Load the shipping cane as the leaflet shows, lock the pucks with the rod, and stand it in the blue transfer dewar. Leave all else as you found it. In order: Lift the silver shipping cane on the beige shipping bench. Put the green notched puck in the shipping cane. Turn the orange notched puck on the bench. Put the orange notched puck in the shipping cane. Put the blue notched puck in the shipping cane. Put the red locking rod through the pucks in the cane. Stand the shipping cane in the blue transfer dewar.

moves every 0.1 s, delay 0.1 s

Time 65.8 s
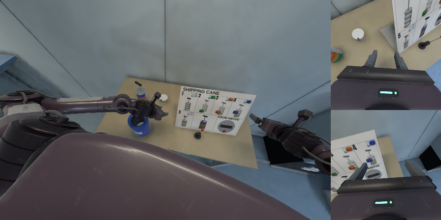C559 R621624310529564571593500462110e616573184 L500647334548577541565500424050e390577297

L545500472499504502500
L546500472499504501500
L546500472499503501500e547534508
L546500472499503502500e551531506
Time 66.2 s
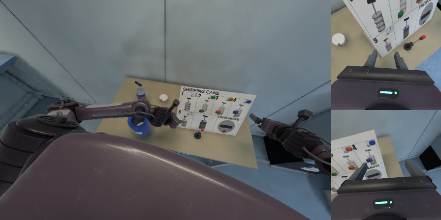C559 R621624310529564571593500462110e616573184 L520647322549579537560500420050e406595300

L545499474499503501500e552529501
L544498475499503501500e550525497
L539498478499503501500e547520495
L530498483499502501500e536513495
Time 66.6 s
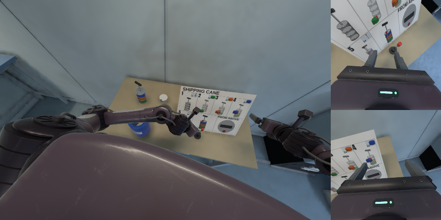C559 R621624310529564571593500462110e615573184 L540647311548581533556501417050e428607301

L519499488e524507496
L508498494
hold
hold
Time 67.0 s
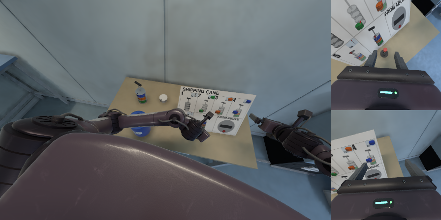C559 R621624310529564571593500462110e615573184 L550647306548582532555501416050e439611300

L499500499
hold
L499499499500501500500
hold
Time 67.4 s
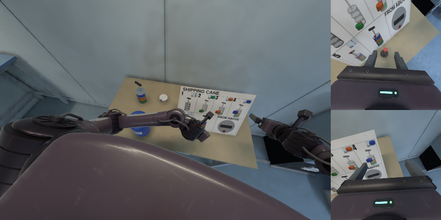C559 R621624310529564571593500462110e615573184 L550647306548582532555500416050e439611300

hold
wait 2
L498500500
hold
L498500500
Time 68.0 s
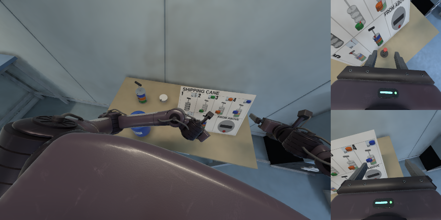C559 R621624310529564571593500462110e615573184 L550647306548582531554500416050e439611299

hold
hold
hold
L502505502
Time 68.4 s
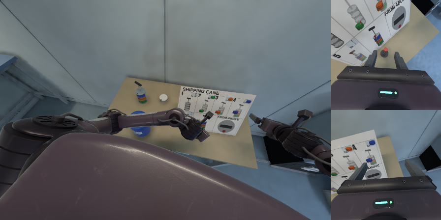C559 R621624310529564571593500462110e615573184 L550647306548582531554500416050e438611300

L505511505
L507515507
L507515507
L506513506
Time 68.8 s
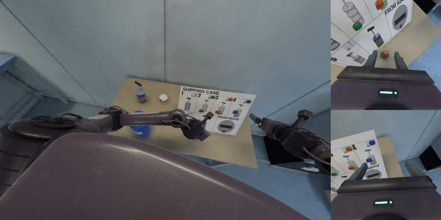C559 R621624310529564571593500462110e615573184 L553652308548582531554501416050e439609303

L505510504
L502505501
L500501499
hold
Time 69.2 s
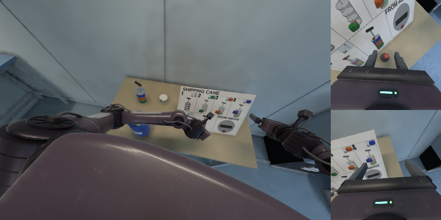C559 R621624310529564571593500462110e615573184 L555656310548582531554500416050e441608305

hold
L498499500500500500460
L499499500500500500460
L499499499500500499460
L499500499500500499460
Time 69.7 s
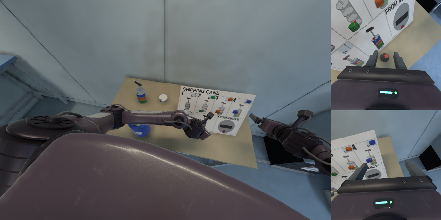C559 R621624310529564571593500462110e615573184 L555656310548582531554500416038e441608305

L498500500500500500469
hold
L499499500
hold
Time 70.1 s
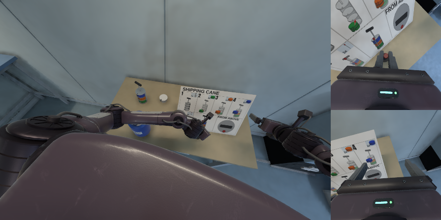C559 R621624310529564571593500462110e615573184 L555656310548582531554500416013e441608305

L499494499
L499485499
L499477499e507507492
L499474499e510509489
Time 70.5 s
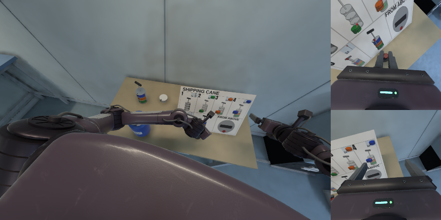C559 R621624310529564571593500462110e615573184 L555652310548582531554500416013e441609304

L492475502e503510488
L479479507501500499500
L466484513501500498500
L456489517502500497500
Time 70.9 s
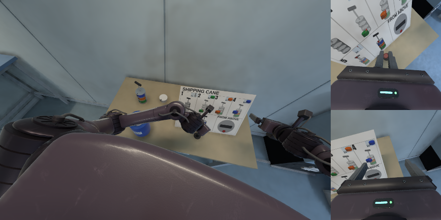C559 R620624310529564571593500462110e615573184 L549642312549581532554500416013e440612299

L451492520502500497500
L450492522502501497500e444474503
L452491524502501497500e446469501
L454489525e450466498
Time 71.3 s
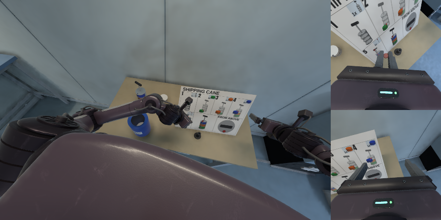C559 R621623310529564571593500463110e616573184 L528638321553578534553500415013e418605299

L454488525501500498500e454463494
L454487527501499498500e457459493
L454486527e461455493
L455485527500498499500e466450493
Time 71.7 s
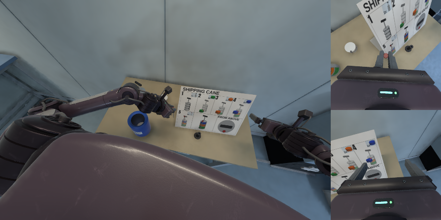C559 R621624310529564571593500462110e616573184 L508633333555576535554500416013e396588297

L455485527500497500500
L455484527500497500500
L455485527500496501500
L454487528500495501500
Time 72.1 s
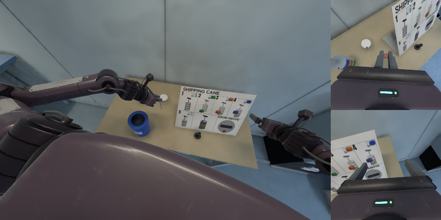C559 R621623310529564571593500462110e616573184 L489626345554576537557499418013e383564293

L454489530499494501500
L455490532499493502500
L457494534499491502500
L458499536498490503500
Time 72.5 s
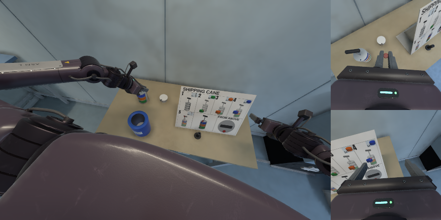C559 R621623310529564571593500462110e616573184 L469621359548578541565500424013e380540289

L460502536498490503500
L463505535498490502500
L470505530498491502500
L479504521498494502500
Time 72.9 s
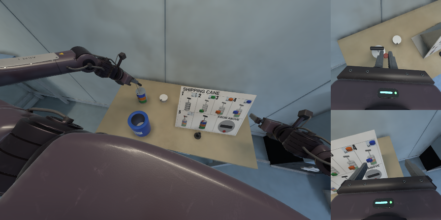C559 R621623310529564571593500462110e616573184 L453623376539581544576500435013e380541289

L488502511499496501500
L496500503
hold
L500499498
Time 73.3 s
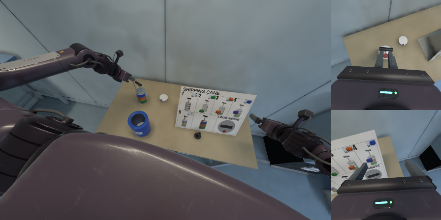C559 R621623310529564571593500462110e616573184 L449624380536582545579499438013e380548290

hold
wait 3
L501499498
hold
L500498498
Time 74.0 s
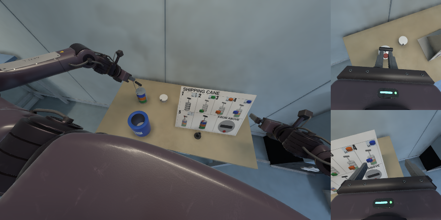C559 R621623310529564571593500462110e616573184 L449624380536582545579499438013e380548291

hold
hold
L500505499
L501510499
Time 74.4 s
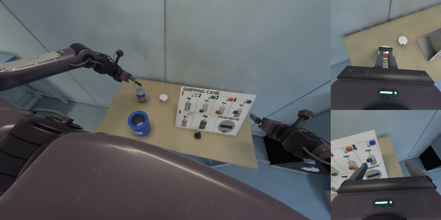C559 R621623310529564571593500462110e616573184 L449624380536582545579500438013e380548290

L500511499
L499508499
L500507499
L500507499
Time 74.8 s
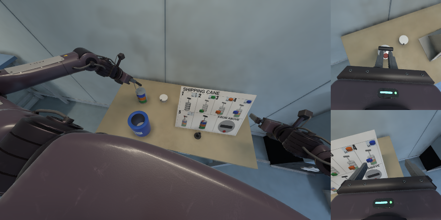C559 R621623310529564571593500462110e616573184 L449628380536582545579499438013e381551291

hold
hold
hold
L500506498
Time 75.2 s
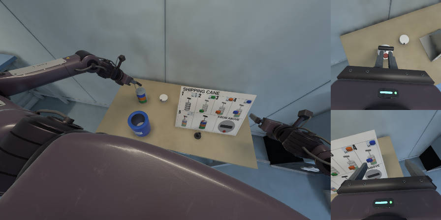C559 R621623310529564571593500462110e616573184 L449630380536582545579499438013e381553291

L500514498
L500518499
L499519499
L499519498
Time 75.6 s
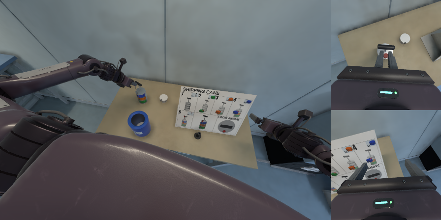C559 R621623310529564571593500462110e616573184 L449636381536582545579499438013e381556292

L500518499
L500518499
L500519498
L500519498500499501500
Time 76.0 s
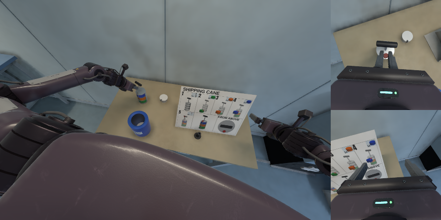C559 R621623310529564571593500462110e616573184 L449644381536582545579499438013e382562292

L500518499
L500515499500500500500
L499511499
L499509498
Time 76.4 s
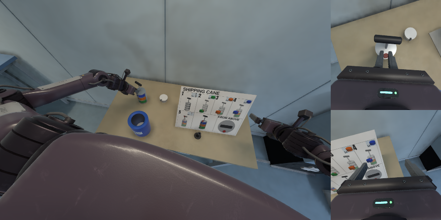C559 R621623310529564571593500462110e616573184 L449653380535582545579500439013e384568292

L500507498
L500504499
hold
hold
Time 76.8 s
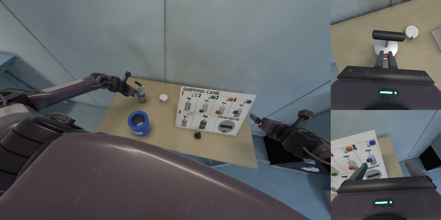C559 R621623310529564571593500462110e616573184 L449656380535582545579500439013e384570292

hold
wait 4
L500498499500500500519
hold
L499499499
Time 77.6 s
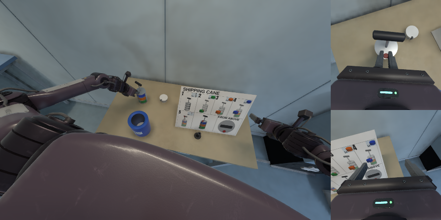C559 R621623310529564571593500462110e616573184 L449656381535582545579500439013e384570292

hold
hold
hold
L502497501
L504493504
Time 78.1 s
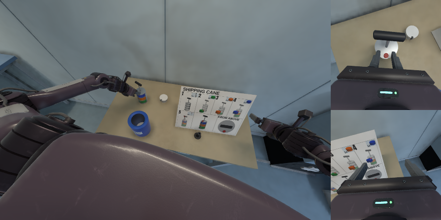C559 R621623310529564571593500462110e616573184 L449656381535582545579500439032e384570292

L505490506
L506489507
L506489506
L506490506
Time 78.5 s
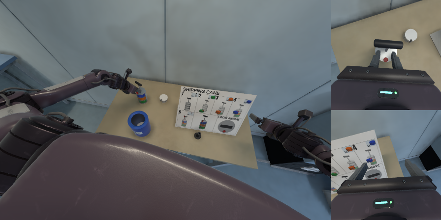C559 R621623310529564571593500462110e616573184 L451652383535582545579500439032e386572293

L504493504
hold
hold
hold
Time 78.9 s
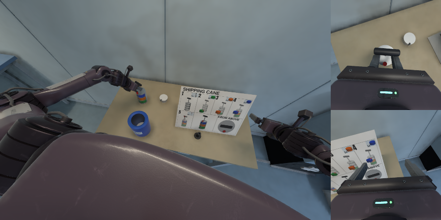C559 R621623310529564571593500462110e616573184 L453650385535582545579500439032e387573294

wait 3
L500500499
hold
hold
L499499499501500500500
L499499499501500500468
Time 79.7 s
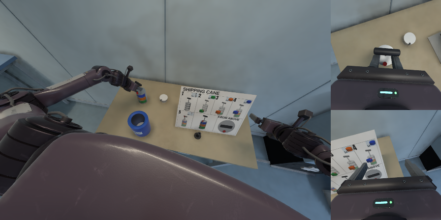C559 R621623310529564571593500462110e616573184 L453650385535582545579500439032e387573294

hold
hold
hold
hold
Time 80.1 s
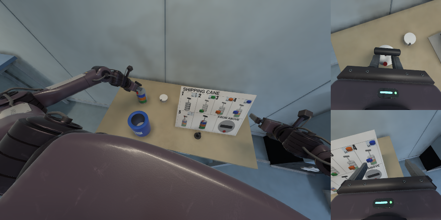C559 R621623310529564571593500462110e616573184 L453650385535582546579500439030e387573294

hold
hold
hold
L500497499
L501489497500501500500
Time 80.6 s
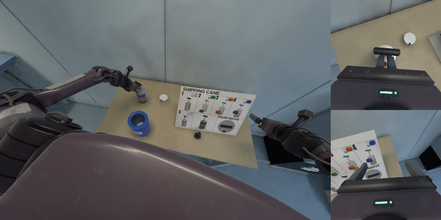C559 R621623310529564571593500462110e616573184 L453650385535582545579500439007e387573294

L502478494500504500500
L506462488501509499500
L510452481503514499500
L510448474502517499500
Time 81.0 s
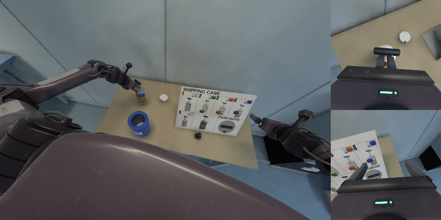C559 R621623309529564571593500462110e616573182 L455641380539583540573499431007e385568293

L509451472501517499500
L508455473502517499500
L508459472502518499500
L506460471502518499500
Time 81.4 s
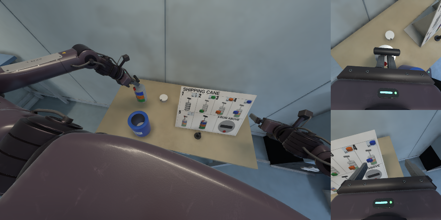C559 R621623309529564571593500462110e616573183 L458623369549582529552499415007e381550290

L505463468502518499500
L503466466501518500500
L502470464501517500500
L501475463501517499500
